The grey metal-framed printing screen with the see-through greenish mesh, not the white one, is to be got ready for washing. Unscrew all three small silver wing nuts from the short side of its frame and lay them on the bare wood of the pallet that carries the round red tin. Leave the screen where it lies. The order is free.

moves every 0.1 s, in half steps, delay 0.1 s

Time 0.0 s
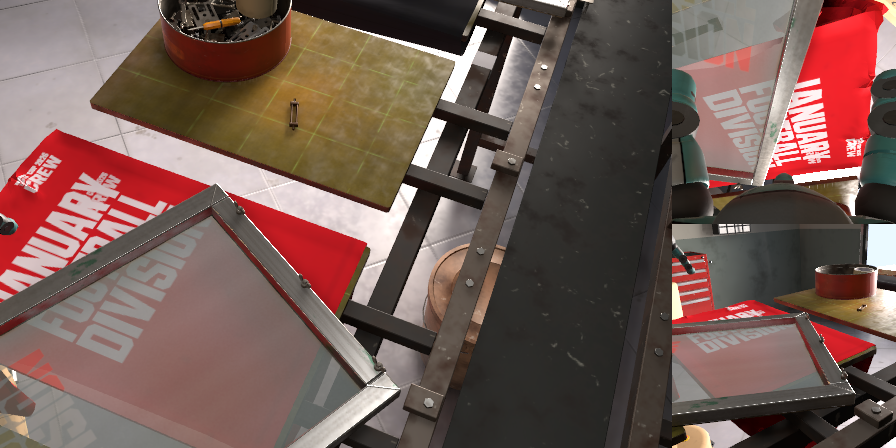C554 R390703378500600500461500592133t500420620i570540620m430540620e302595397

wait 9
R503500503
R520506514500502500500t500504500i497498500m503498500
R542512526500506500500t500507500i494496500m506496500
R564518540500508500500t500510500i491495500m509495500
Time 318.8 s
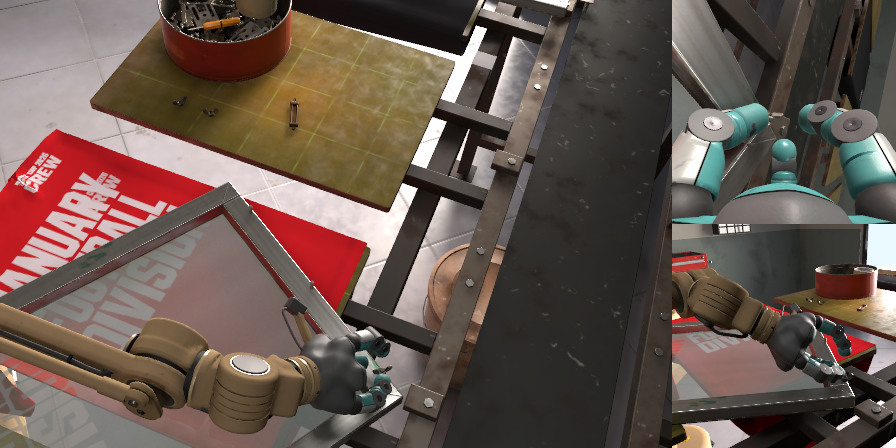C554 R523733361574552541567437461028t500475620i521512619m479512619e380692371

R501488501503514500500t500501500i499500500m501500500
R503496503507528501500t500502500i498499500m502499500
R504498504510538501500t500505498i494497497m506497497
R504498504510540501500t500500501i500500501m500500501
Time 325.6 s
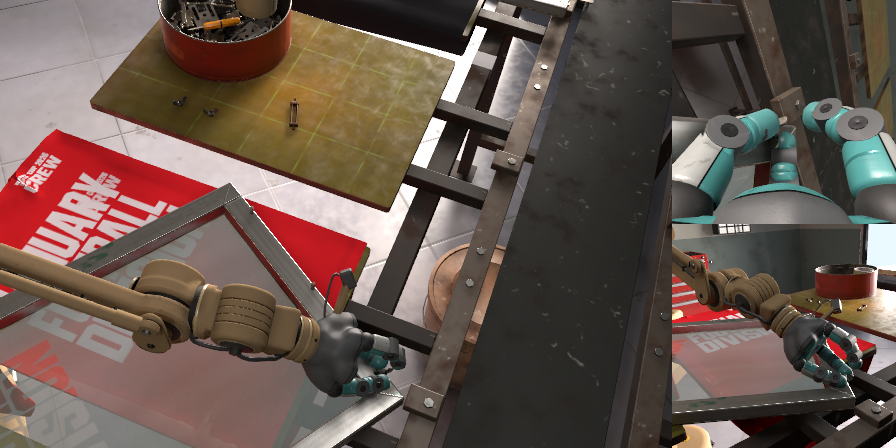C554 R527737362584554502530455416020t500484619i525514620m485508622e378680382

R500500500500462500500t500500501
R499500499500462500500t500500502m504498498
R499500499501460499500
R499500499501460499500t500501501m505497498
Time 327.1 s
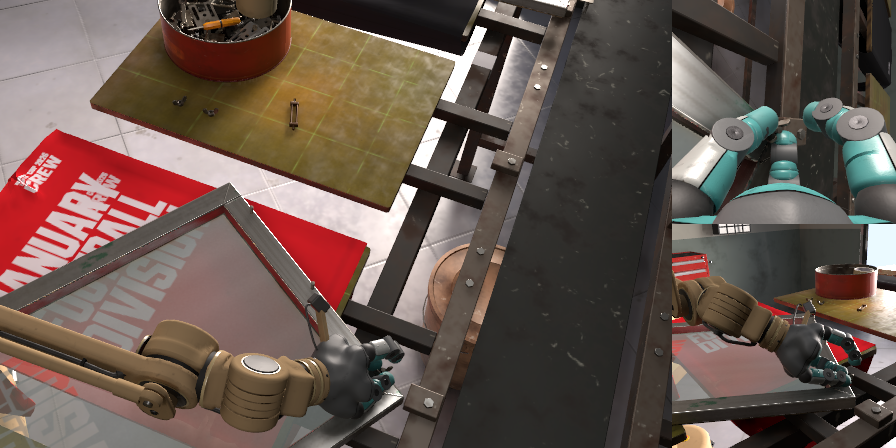C554 R526737362575553539564455438021t500483621i525514620m486508622e382700372

Rt500490500i506503500m491505496
Rt500487498m489506496
Rt500485498m492504499
R500500500i501501500m496502501
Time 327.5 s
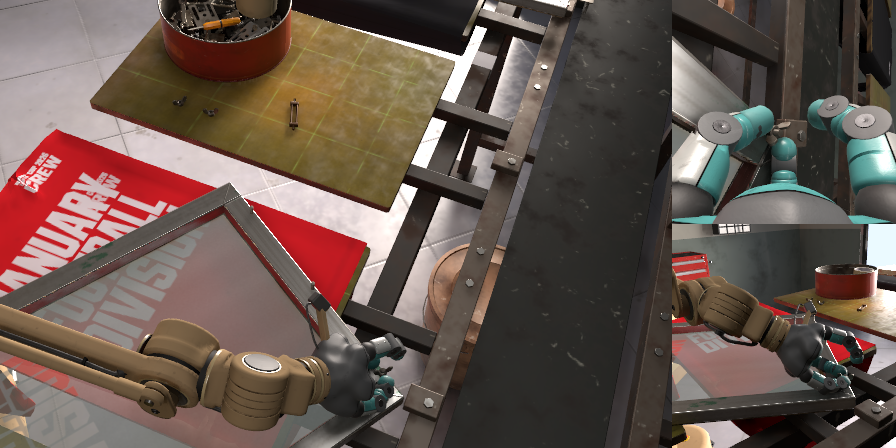C554 R526737362575553539564455438035t500476619i530517620m478513617e382700372

R496494499t500492500i499499500m496502503
R494484497t500498502i496497500m500500502
R493478496i495497500
R493474496t500501502i495497500
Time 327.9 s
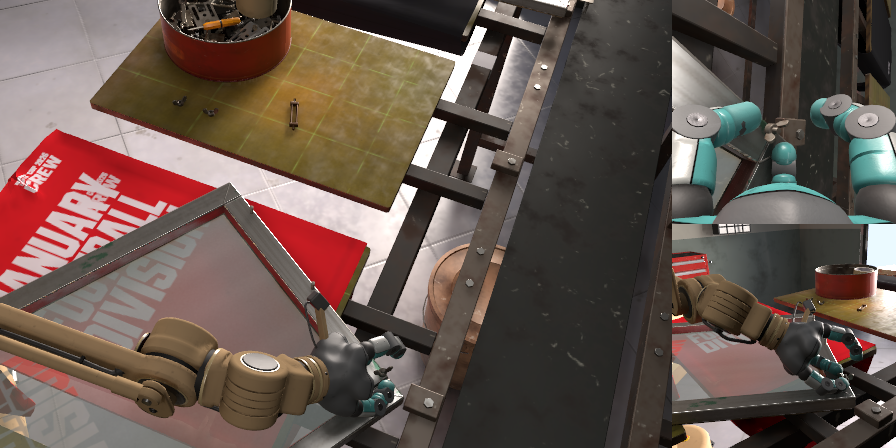C554 R526735362575553539564455438042t500468618i529517620m475515619e381696372

R494482497t500503501i496498500
Rt500501499i496498498m503498498
Rt500508496i488493493m511493493
Rt500502500i499499500m500500501
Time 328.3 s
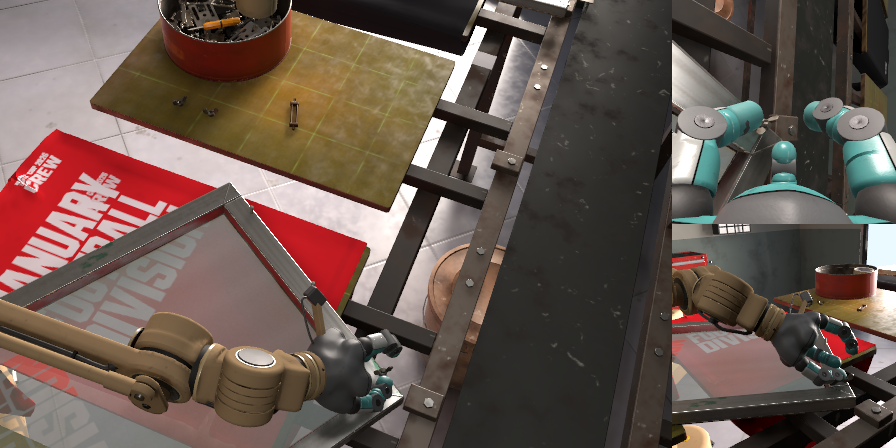C554 R525732361575553539564455438035t500471619i524514619m477513619e380694372

Rt500503499i496498498m503498499
R501498501500510503500t500497502i503502503m496502503
R504498501499522507500t500501502i499500502m501500502
R504496504496530510500t500502502m501499502
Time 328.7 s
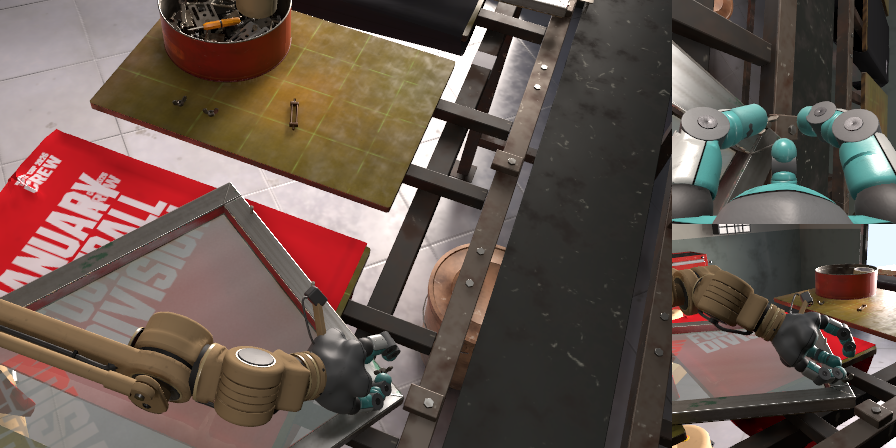C554 R525732361576554536562456435029t500473618i521512618m480512618e380690374

R504496504496532510500t500504501i497498501m503498501
R504496504496532507500t500506500
R504496504496532507500t500506497i493496496m508496496
R506496503496532510500t500502500i499499500m501499500
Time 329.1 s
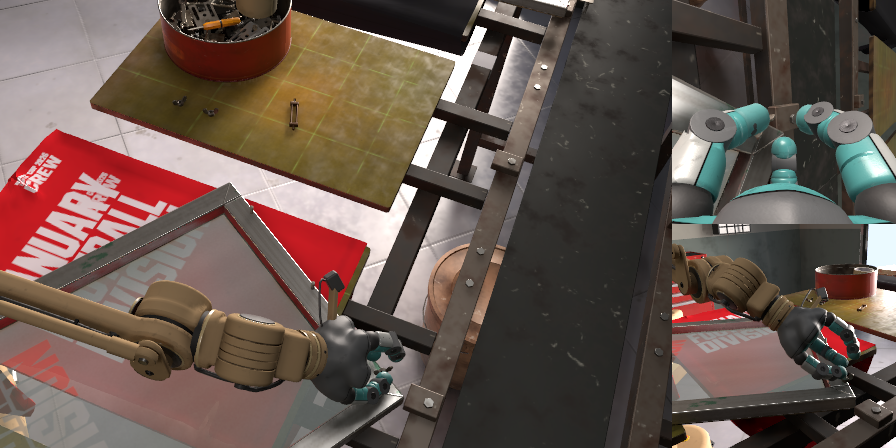C554 R526732362578560517549458424023t500477620i519511620m482511620e379684379

R506494503496532510500t500501500
R506496503497532509500
R501498501500532506500
R500498500500530506500
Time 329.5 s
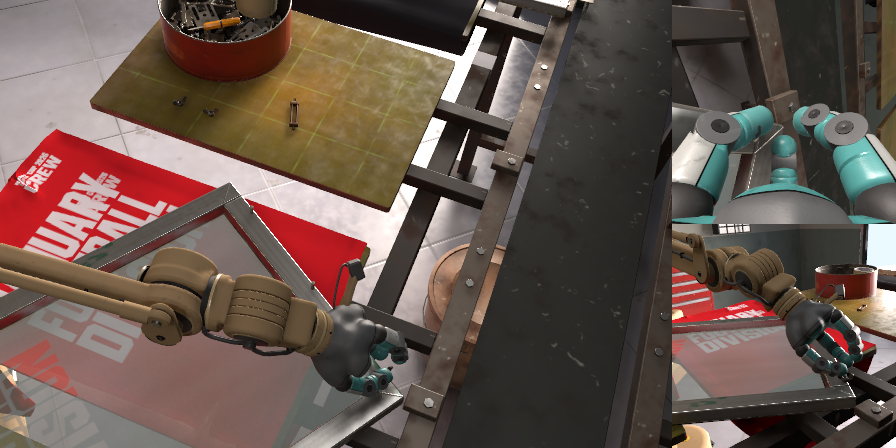C554 R528731362576565498533459415020t500479620i518510620m483510620e380683383

R500500500500530506500
R500500503500532506500
R500500503500532506500
R500500500502530507500
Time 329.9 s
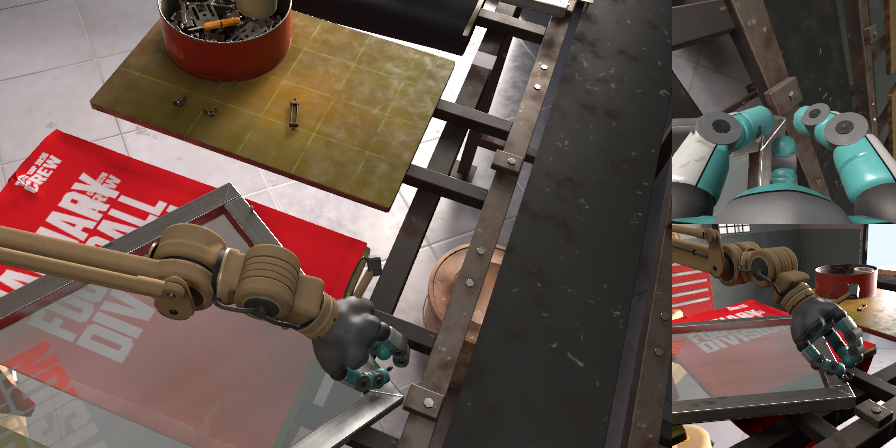C554 R528731362571568482515461409020t500479620i518510620m483510620e382686387

R500502500502530507500
R500510500500522503500
R499518501
R499524499
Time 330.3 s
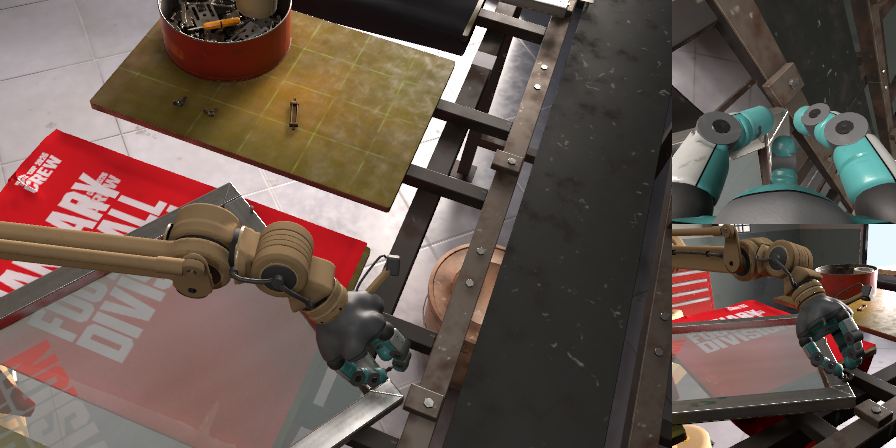C554 R528733362565571471500462408020t500479620i518510620m483510620e384694389

R500524500
R500516500
hold
hold
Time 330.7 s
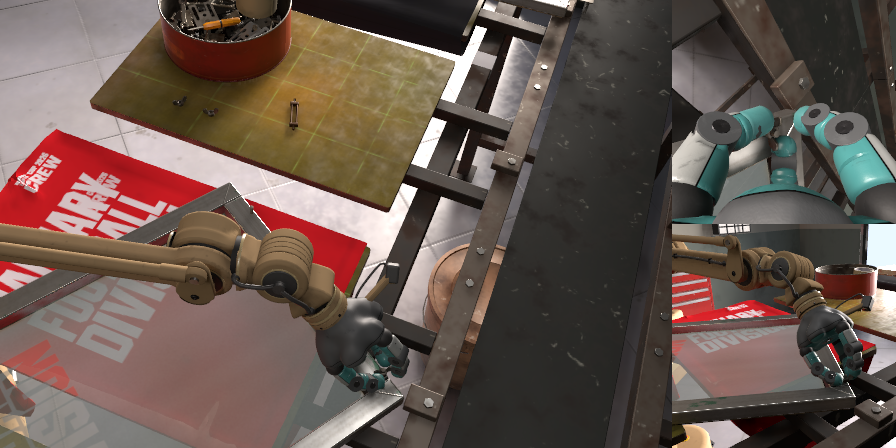C554 R528737362565570471500461408020t500479620i518510620m483510620e384694389

hold
R500500500t500504500i495497499m504498499
Rt500505500i493496498m507496498
hold
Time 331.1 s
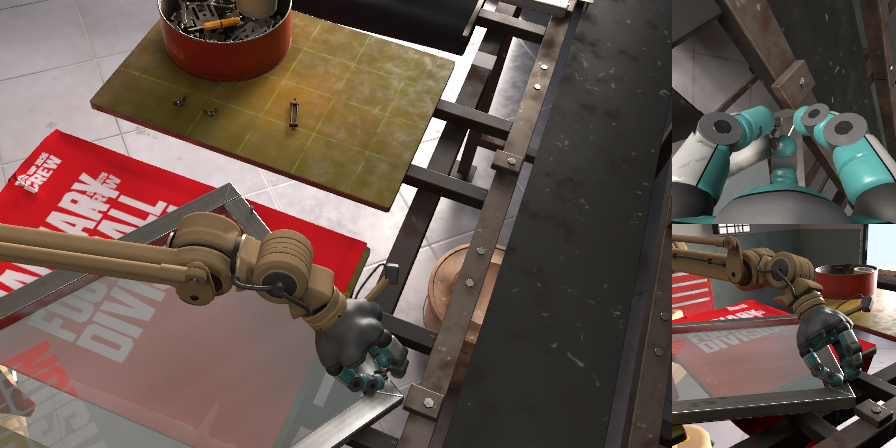C554 R528737362565570471500462408017t500481620i516509620m484509620e384694389

Rt500506499i493496498m507496498
Rt500508498i493496498
Rt500509496i494496497m507496497
Rt500510495i494496497m507496497
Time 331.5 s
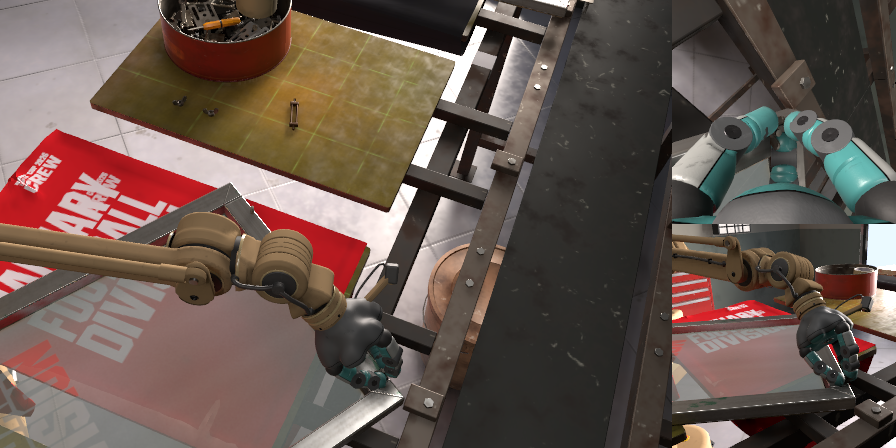C554 R528737362565570471500462408008t500483621i509505618m486508621e384694389

R500500500t500510493i494496496
Rt500509492i494496496m507496497
Rt500505494i494497496
hold
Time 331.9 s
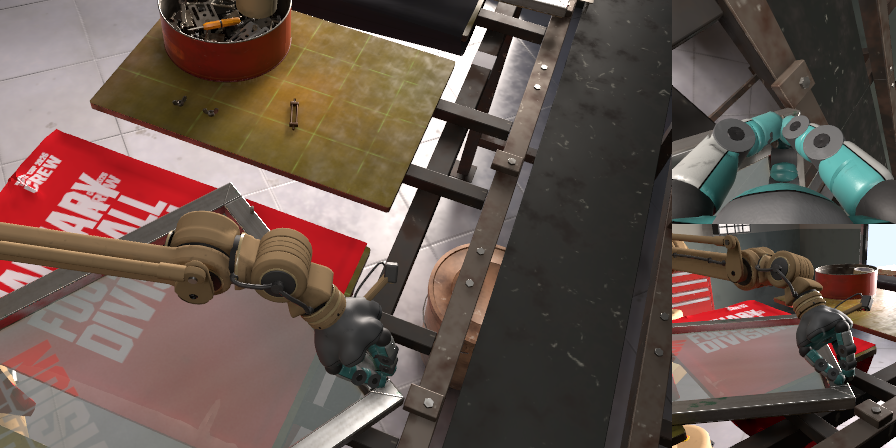C554 R527736362565570471500462408001t500489617i505503616m487508622e384694389

hold
R500502500500486503500
R500502500500472503500t500494505i499499499
R499502499500464500500t500493506
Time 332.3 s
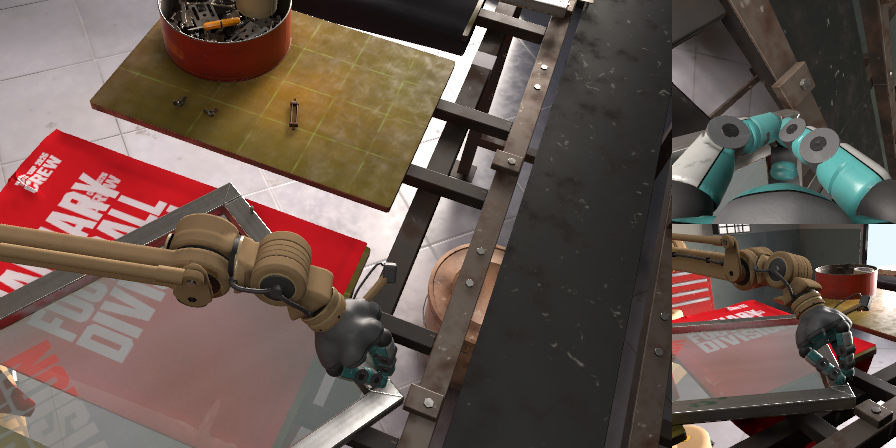C554 R528736362567571477509462408000t500487617i503502615m487507622e383692388

R497504500500464500500t500494505
R500504500500464500500t500491506m506497496
R500504500500464500500t500493504i497499498
R500504500500464500500t500497502
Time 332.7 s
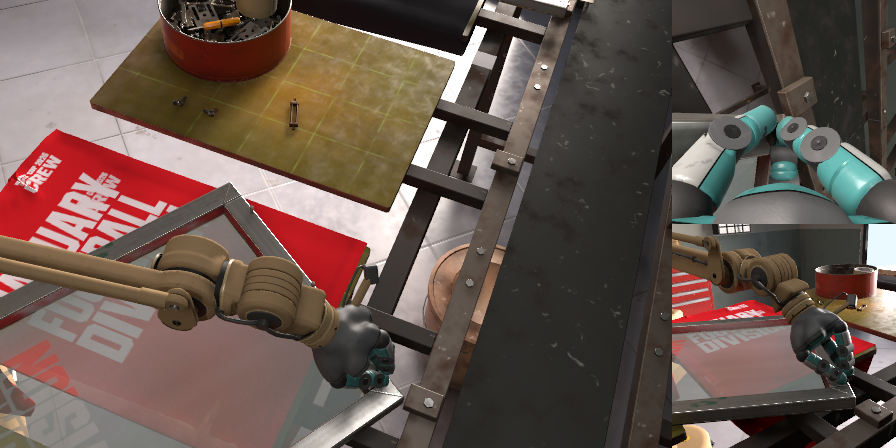C554 R527736362571570492529461413005t500480623i504502616m488507621e382689385

R500504503501464501500t500503498
R500504503501462501500t500507495i497499498
R499504501500464500500t500506495
R499502501500478500500t500506494
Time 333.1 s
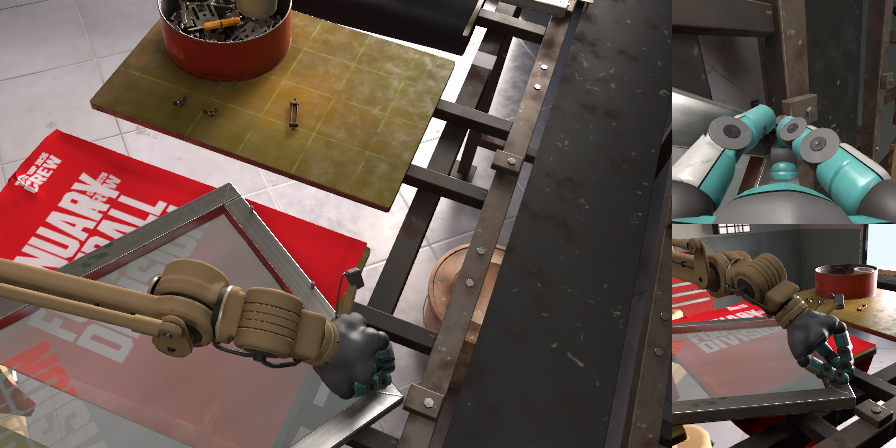C554 R527736362570570513553461424003t500484620i505503617m488507621e383695379

Rt500505494
Rt500505496
Rt500501500
Rt500496503i510506506m497502502
Rt500493502i512507504m494503500
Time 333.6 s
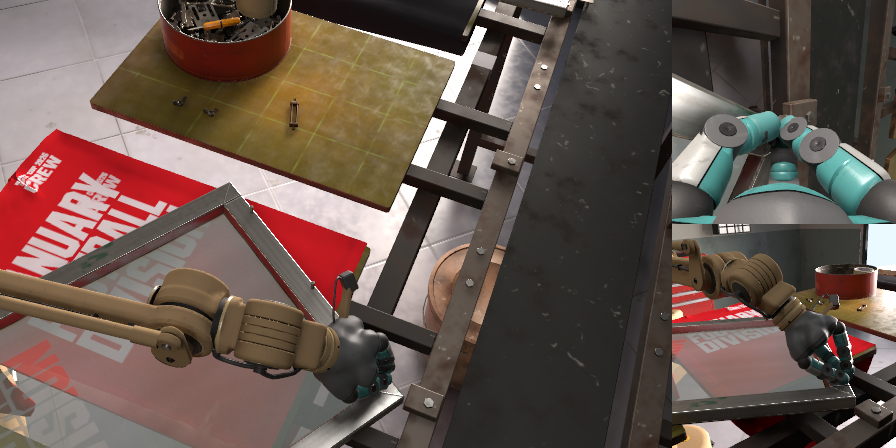C554 R527736362569570515555461426002t500485618i505503617m488507621e383697378

Rt500490502i516509503m489506499
Rt500490501i515509499m484509499
R500502503500498500500i512507499m483510498
Rt500493501i508505501m491505499
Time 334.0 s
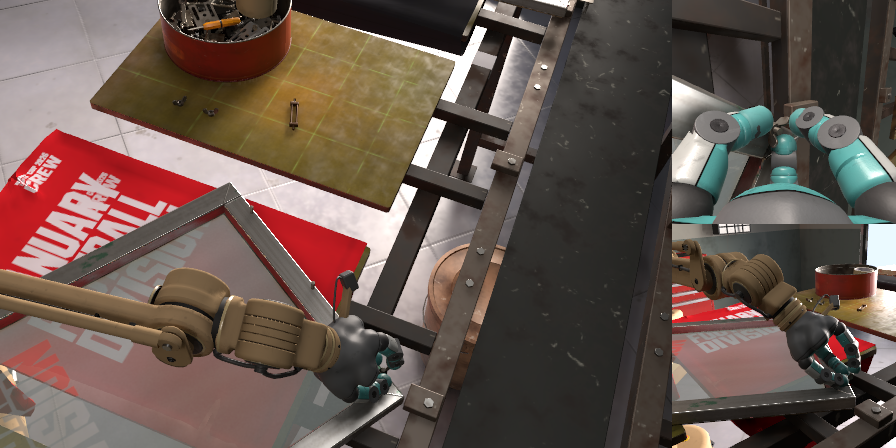C554 R527737362569571515555461426024t500477619i518510619m479512620e383698379

Rt500494501i504502501m499501500
Rt500494501
Rt500494501
Rt500494502m502499500
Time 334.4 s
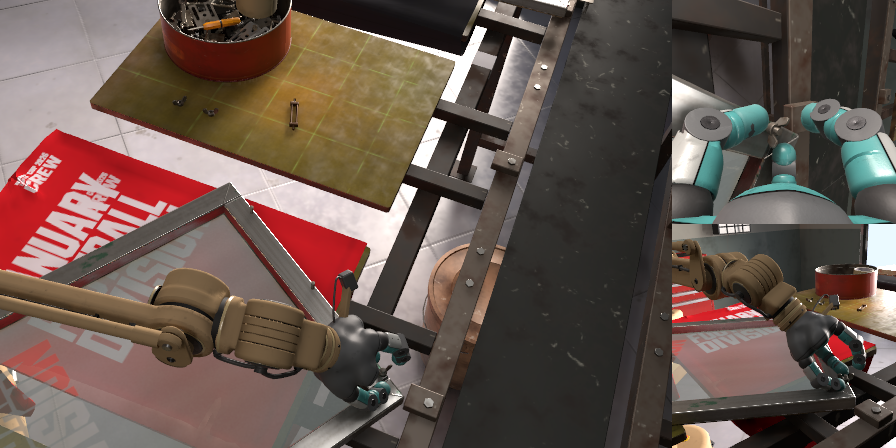C554 R527737362569570515556461427034t500474618i523513619m475515620e383698378

R499500499
R496492499
R494484500
R492478500t500496502
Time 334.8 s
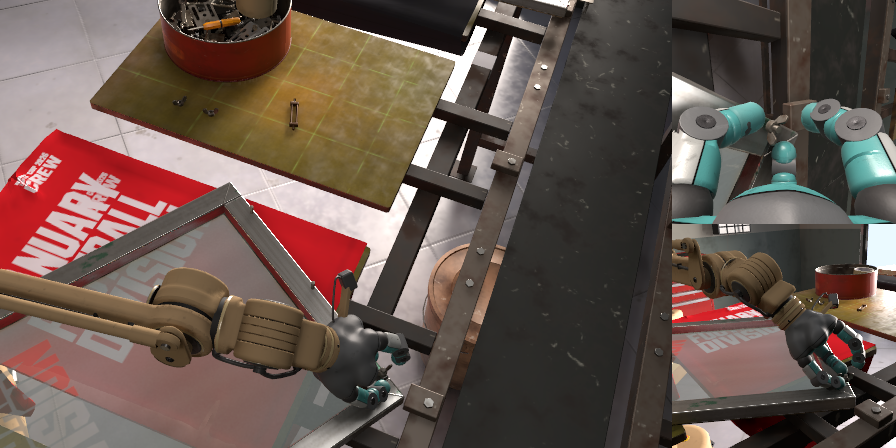C554 R526735362569571516556461427036t500470620i523513619m476514620e383695378

R493476499t500501500
R496484499t500503499
Rt500504499
hold
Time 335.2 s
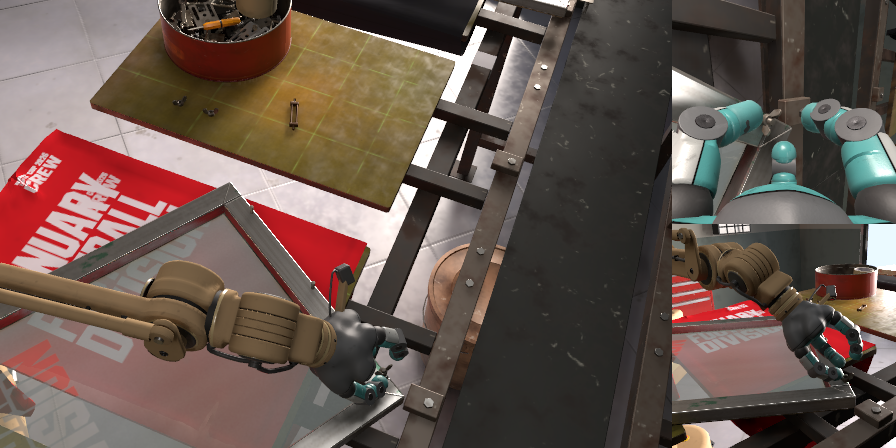C554 R526732362569571515556461427035t500472620i523513619m476514620e382692378

hold
Rt500511500i501500500
Rt500511500
Rt500511500
Rt500511498
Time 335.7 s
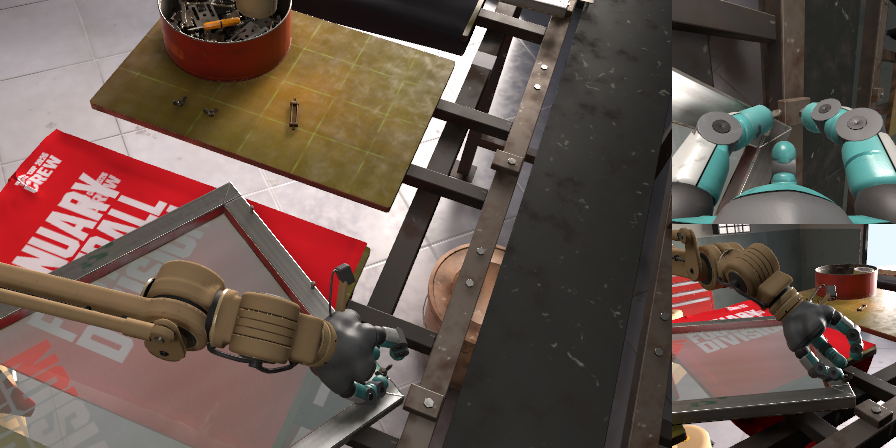C554 R526732362569571515556461427029t500480620i524514619m476514620e382692378

Rt500511497
Rt500511496
Rt500511495
Rt500507496
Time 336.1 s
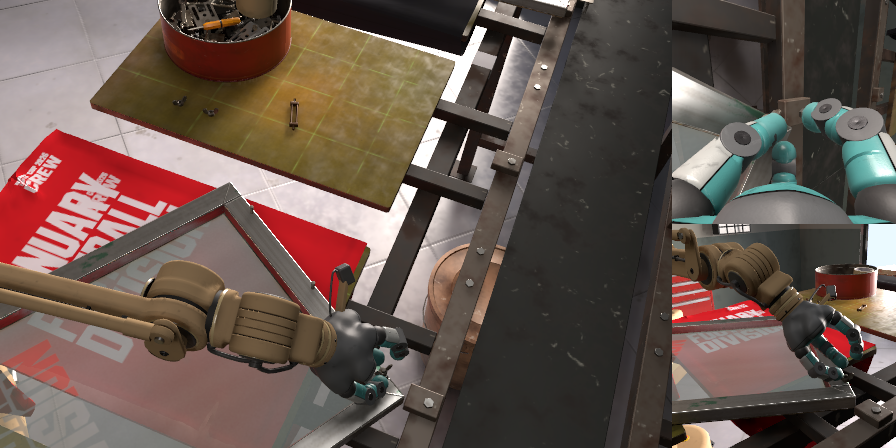C554 R526732362569571515556461427020t500494617i524514619m476514620e382692378

hold
hold
R500498500476476496500
R500498500452452490500
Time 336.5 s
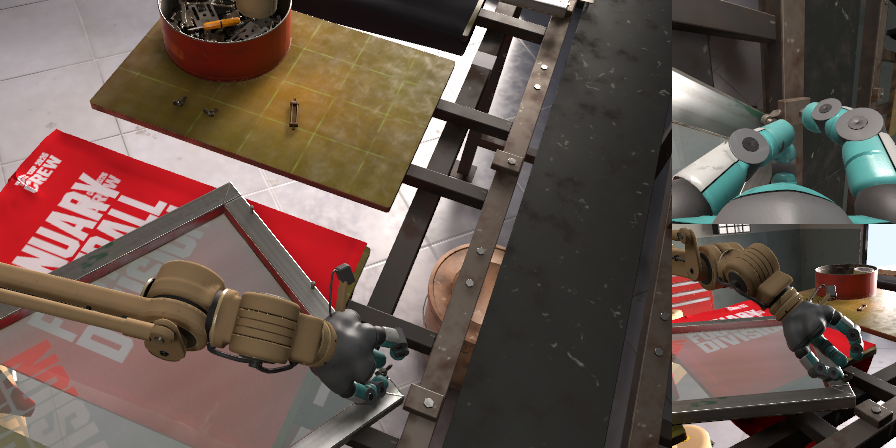C554 R526732362569571515560456433017t500498614i524514619m476514620e382693378

R500500500442440486500
R497500500440440487500
R499498499442440488500
R499498501442440488500
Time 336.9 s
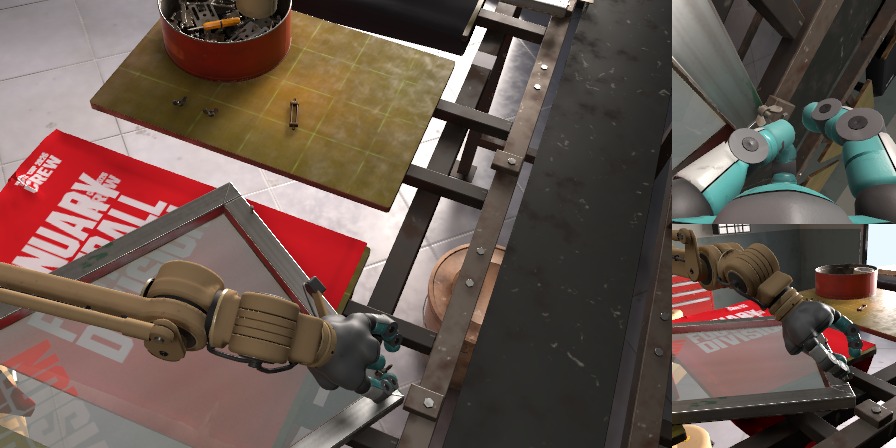C554 R526732362569571515572432488017t500498614i524514619m476514620e382692378

R500500500440440487500
R499500501443444487500
R496502504456470494500
R493506507470500496500
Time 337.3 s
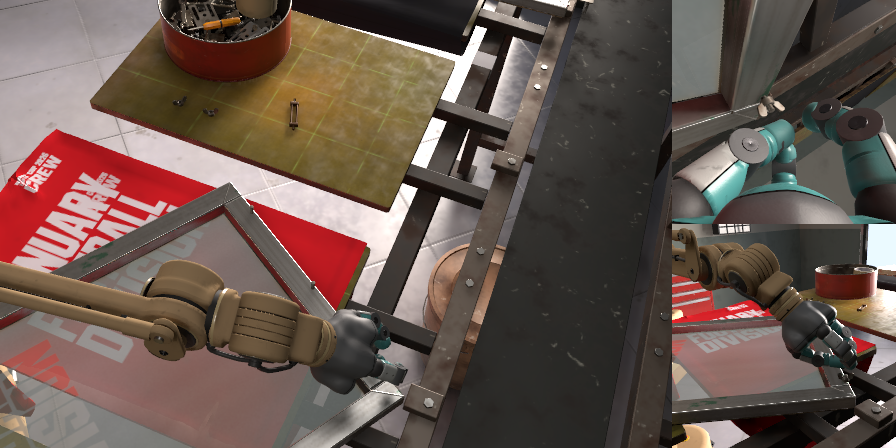C554 R525732362569571513562432540017t500498614i524514619m476514620e381690379

R492508511476516496500
R492508509479518496500
R494504506487512499500
hold
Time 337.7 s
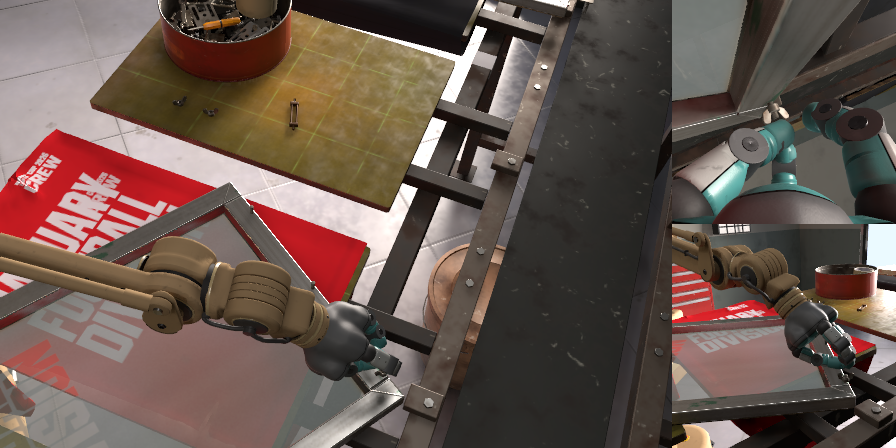C554 R524734364572570497564436543017t500498614i524514619m476514620e379681384

R500500500500502500500
R500500500
R499500501
R499508501
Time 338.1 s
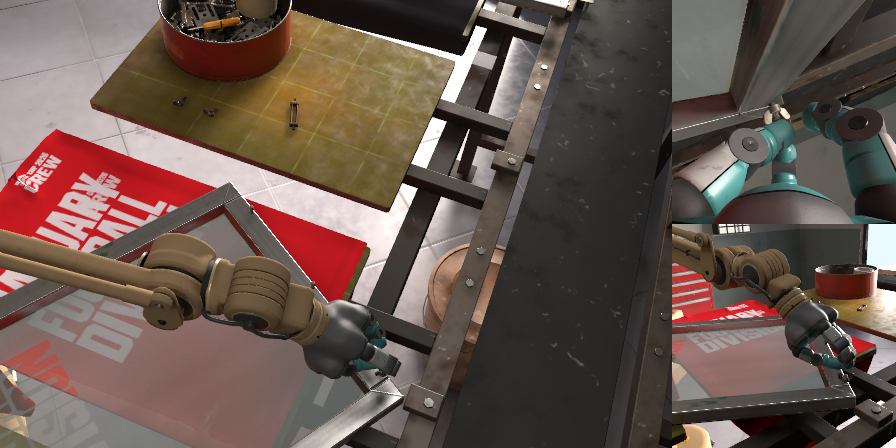C554 R524734364572570495565437543017t500498614i524514619m476514620e379680384

R500516500
R501522501
R500520500
R500510500
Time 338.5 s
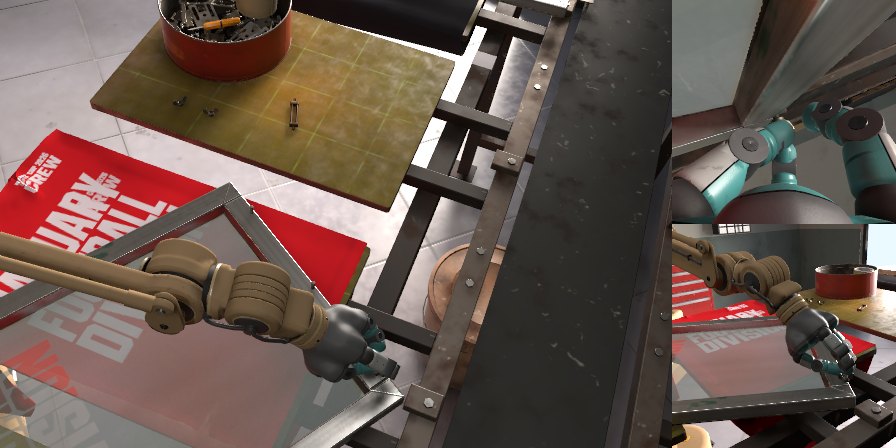C554 R524738364572570495565436542017t500498614i524514619m476514620e380682384

R500504500500502500500t500500501
Rt500500501
Rt500502499
R500500500t500500501m507496499
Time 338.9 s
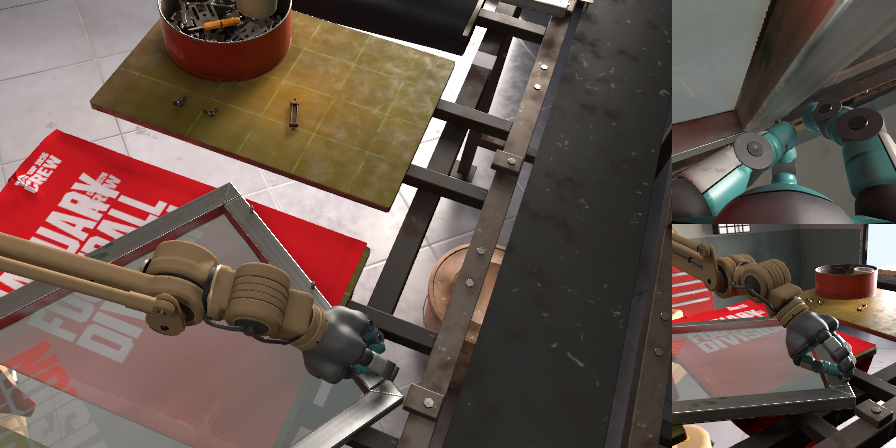C554 R524739364572569494565436542017t500501612i524514619m476514620e380682385

Rt500496503m507496500
Rt500493505
Rt500492505m507496499
Rm507496499
